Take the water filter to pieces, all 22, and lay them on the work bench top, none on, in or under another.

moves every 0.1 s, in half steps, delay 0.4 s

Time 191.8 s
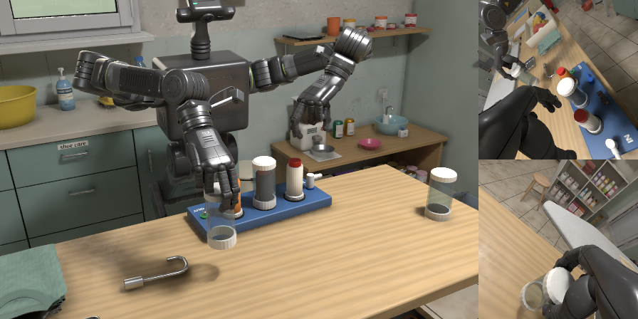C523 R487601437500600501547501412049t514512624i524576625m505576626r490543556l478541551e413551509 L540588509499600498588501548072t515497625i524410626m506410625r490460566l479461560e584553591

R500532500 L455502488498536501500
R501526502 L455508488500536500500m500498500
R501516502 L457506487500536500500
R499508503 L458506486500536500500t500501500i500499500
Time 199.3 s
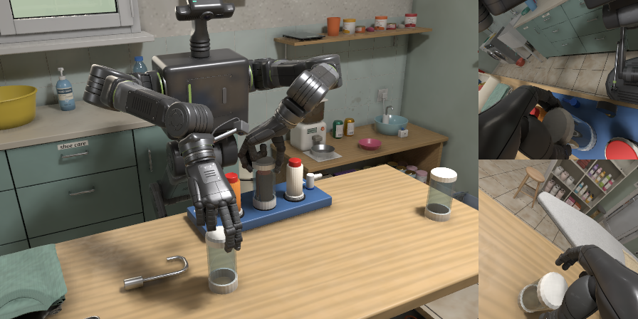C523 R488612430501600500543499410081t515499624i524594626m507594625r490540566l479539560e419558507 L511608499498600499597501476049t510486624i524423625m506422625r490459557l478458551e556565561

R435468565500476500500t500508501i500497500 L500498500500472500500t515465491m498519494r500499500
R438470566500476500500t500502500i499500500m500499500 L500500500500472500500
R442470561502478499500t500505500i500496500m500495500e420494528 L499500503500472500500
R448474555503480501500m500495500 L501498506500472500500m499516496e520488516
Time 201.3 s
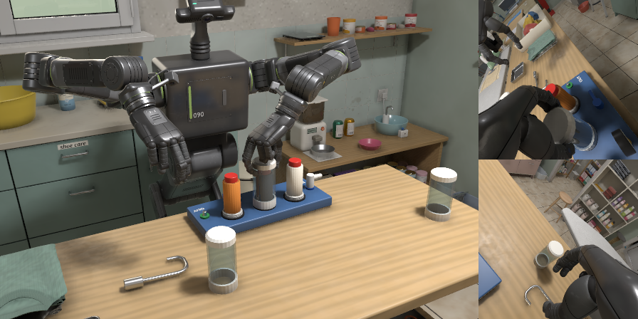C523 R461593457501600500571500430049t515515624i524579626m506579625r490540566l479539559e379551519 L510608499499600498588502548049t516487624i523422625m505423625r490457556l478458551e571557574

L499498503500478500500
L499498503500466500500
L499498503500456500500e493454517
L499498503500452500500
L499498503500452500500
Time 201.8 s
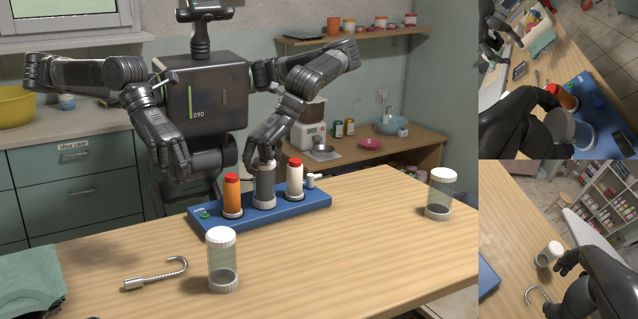C523 R461593457501600500571500430050t515514624i524579626m506580625r490540566l479539559e379551519 L510608499499600498586502551049t515487624i524423625m506423625r490457556l478458551e571556575

L500498504500452500500e466434516
L500498504500452500500
L500498504500450500500e449436512
L500498504500450500500e455450506
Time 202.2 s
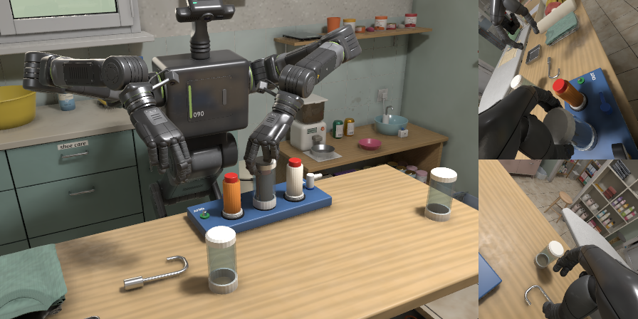C523 R462593457501600500572500430050t515514624i524579626m506580625r490540566l479539559e379551519 L510608498500600499569501573049t515487624i524423625m506423625r490457556l478458551e570548578

L499498503500452500500e462466500
L501498502499452498500e468478495
L501498502499452498500e475488491
L501498502500452500500e480498488
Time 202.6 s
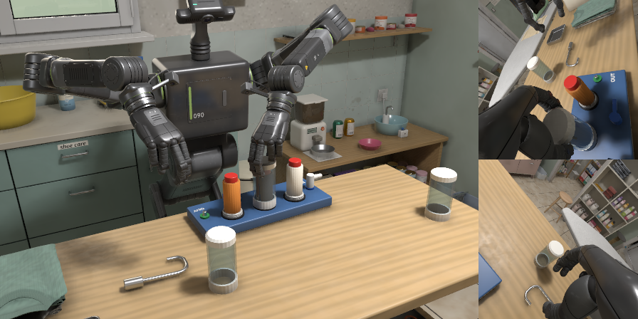C523 R461593457501600500571500430050t515514624i524579626m506580625r490540566l479539559e379552519 L510608498500600499541501591049t514487624i524423625m506423625r490457556l478458551e563535581

L499498503500450500500e484506484
L499498503500450500500e488514477
L499498503500452500500t506464491i498518497e490520473
L499498503500452500500e491526471
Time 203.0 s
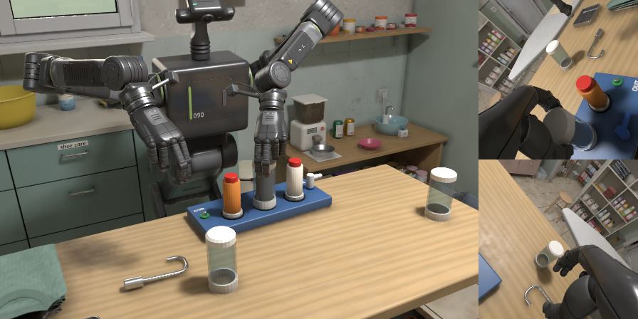C523 R461593457501600500571500430050t515514624i524579626m506580625r490540566l479539559e379552519 L510608498501600498509502600049t514487624i524423625m506423625r490457556l478458551e556530581

L501498502502452499500e487528468
L501498502502452499500
L501498502500450500500
L499498503499450498500
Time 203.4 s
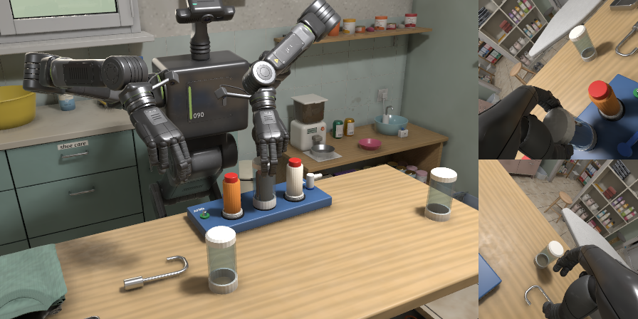C523 R462593457501600500572500430050t515514624i524579626m506580625r490540566l479539559e379552519 L510608498501600499475502597049t514487624i524423625m506423625r490457556l478458551e554532578

L499498503500452500500
L499498503500452500500e469518472
L501498502500452500500
L501498502502450499500
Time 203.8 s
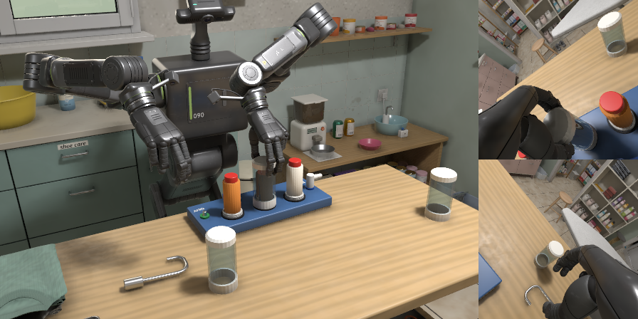C523 R461593457501600500572500430050t515514624i524579626m506580625r490540566l479539559e379552518 L510608497501600499444501583049t515487624i524423625m506423625r490457556l478458551e550534573

L498498501502450499500e469524472
L498498501500452500500e482540467
L501498502500452500500e488550466
L501498502500452500500e486556466
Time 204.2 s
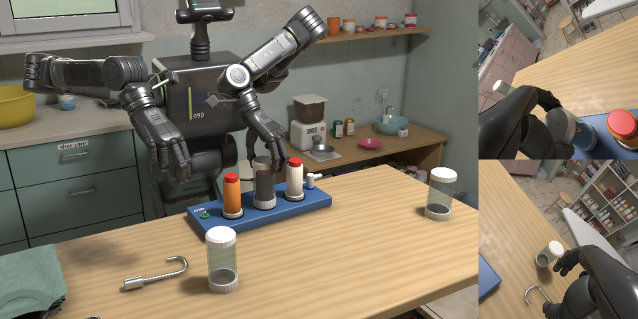C523 R461593457501600500571500430050t515514624i524579626m506580625r490540566l479539559e379552518 L510608497501600499420502560049t515487624i524423625m506423625r490457556l478458551e544536568

L501498502500450500500e485558467
L501498502501450502500e483558468
L501498502501452502500e480554472
Re500494500 L501500502500452500500
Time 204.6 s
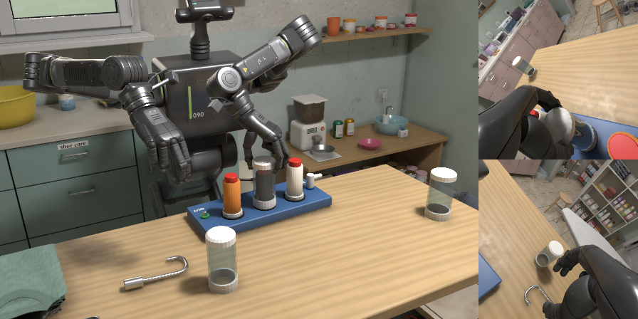C523 R461593457501600500571500430050t515514624i524579626m506580625r490540566l479539559e379551518 L510608497502600500405502530049t515487624i524423625m506423625r490457556l478458551e540542562

L501498502500450500500
L501498502500454500500e459498491
Re501504497 L502500504501464502500e463496495
L502498504501476502500
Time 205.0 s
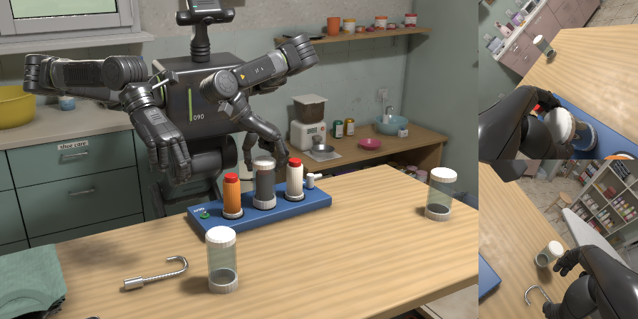C523 R461593457501600500571500430050t515514624i524579626m506580625r490540566l479539559e379553518 L511608497501600501400501497049t515487624i524423625m506423625r490457556l478458551e537553557

L502498504500486500500
hold
hold
hold
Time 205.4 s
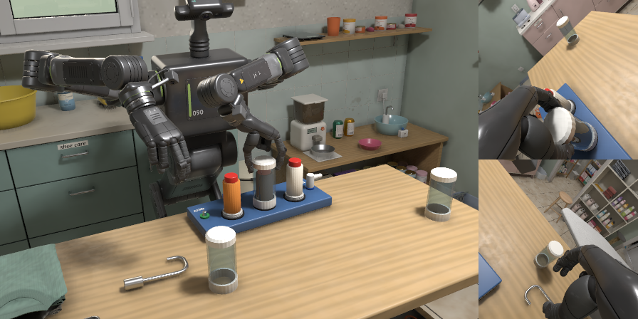C523 R461592457501600500572499430050t515514624i524579626m506580625r490540566l479539559e379550519 L511608497502600501406502467049t515487624i524423626m506423626r490457556l478458551e530553555

L503500501501500502500
Lt504472494i498514497m500513496
Lt501490499i499505499m500505499
Lt500501500i500499500m500499500
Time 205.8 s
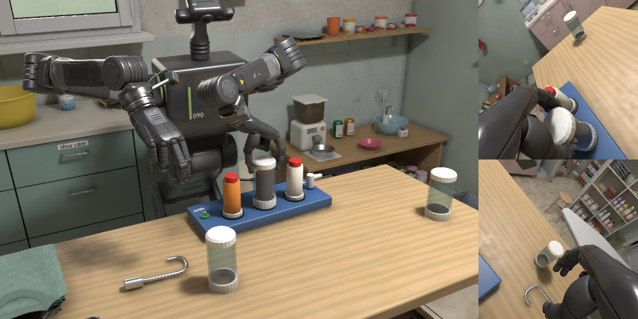C523 R461593457501600500572500430050t515514624i524579626m506580625r490540566l479539559e379552518 L511608497502600501408502461049t515487624i524423626m506423625r490457556l478458551e528554555

L501500502t500501500
Lt501501500i500498500m500498500
Lt501501500i500497500m500498500
Lt501505500i500494500m500494500r500501501l500501501
Lt500509500i500490500m500489500r500502504
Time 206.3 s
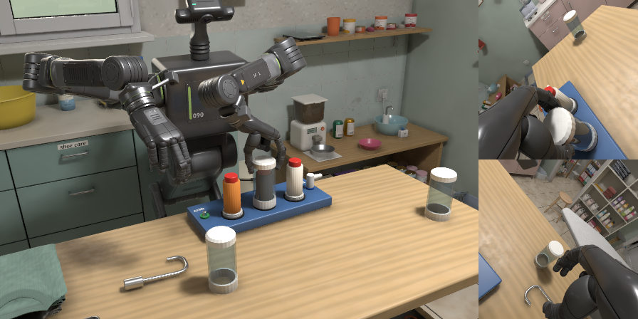C523 R461593457501600500571500430050t515514624i524579626m506580625r490540566l479539559e379552518 L511608497501600502408502461052t515489624i524422625m506422625r490457556l478458551e528554555

Lt500511500i500486500m500486500r500501503l501502505
Li500491500r500501507l501501504
Lt500503500i500495500r500501505l501502504
Lm500499500r500500504l501502503
L502496504500502500500r500500502
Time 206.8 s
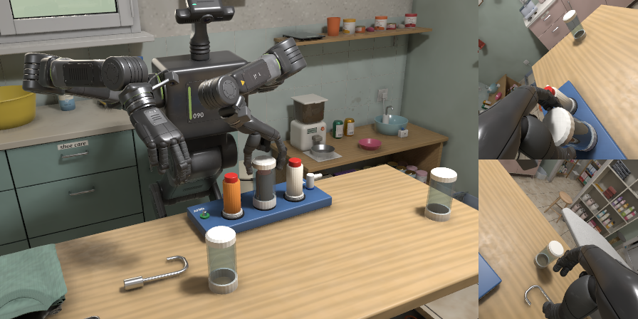C523 R461593457501600500572500430050t515514624i524579626m506580625r490540566l479539559e379552518 L511608497501600502408502461064t515494624i524415626m506415626r490458557l478459551e528554555

L499486503500514500500r500500502l500500502
L497476504500528500500e513488507
L497480504500540500500e528496505
Re502500499 L501490502500550500500l500499501
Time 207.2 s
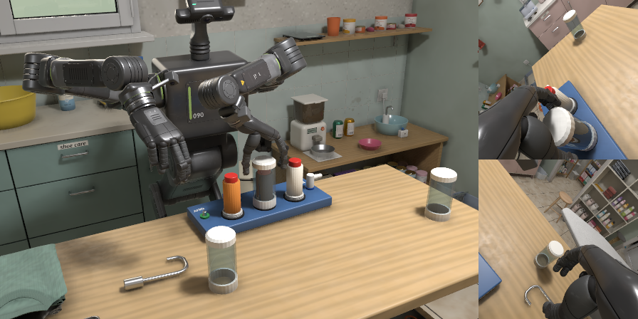C523 R461593457501600500571500430050t515514624i524579626m506580625r490540566l479539559e379552518 L511608497501600502408502461081t515501624i524406626m506405626r490460564l479461556e528554555

L501496502498572501500e558502514
Re503508496 L501502502500592500500
L503494501498602501500
L502492504498604501500
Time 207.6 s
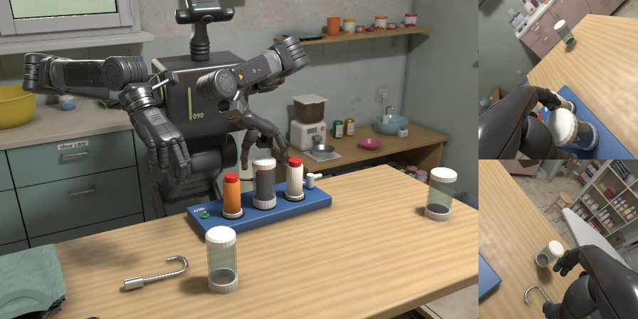C523 R461593457501600500571500430050t515514624i524579626m506580625r490540566l479539559e379551518 L510605497501600502403502477080t515501624i524405626m506406626r490460566l479462558e532553556

L502504508500604500500
L502498504500604500500
L501498502501604502500
L499498503501604502500
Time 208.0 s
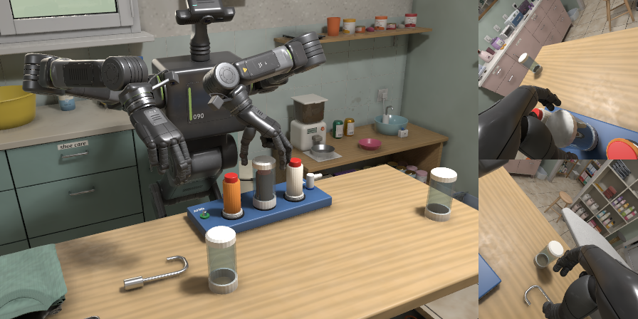C523 R462592457501600500572499430050t515514624i524579626m506580625r490540566l479539559e379551519 L510604496502600500406502535080t515501624i524405626m506406626r490460566l479461559e545550561

L500500504499604503500
L502498504499604503500
L504500503499602503500e546548525
L503500501498598501500
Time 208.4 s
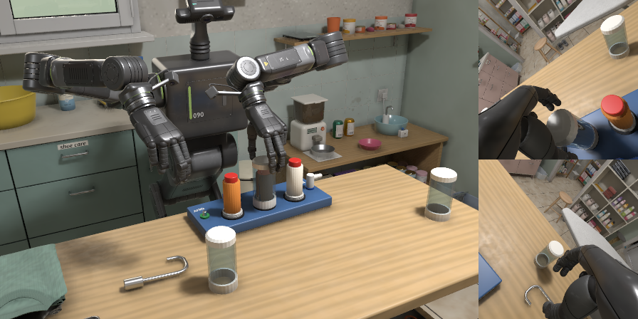C523 R461593457501600500571500430050t515514624i524579626m506580625r490540566l479539559e379551518 L509605498502600500454501589080t515501624i524405626m506406626r490460566l479461559e562553569

L502500499500594500500
L500498500501594502500
L500498500501598502500
L501498502501602502500
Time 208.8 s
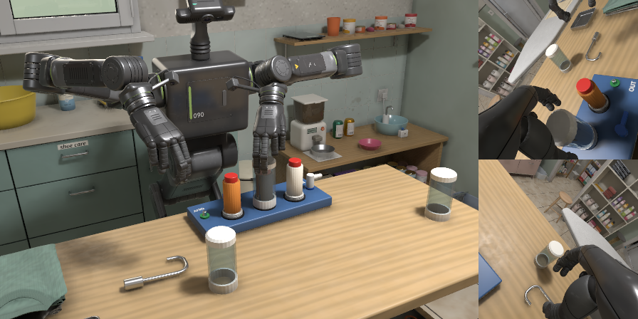C523 R462593457501600500572500430050t515514624i524579626m506580625r490540566l479539559e379552518 L509605499501600499525501597080t515501624i524405626m506406626r490460566l479461559e575562576

L499498503498606501500e442526447
L499500503498606501500
L499498503498592501500e423492446
L500502504500574500500
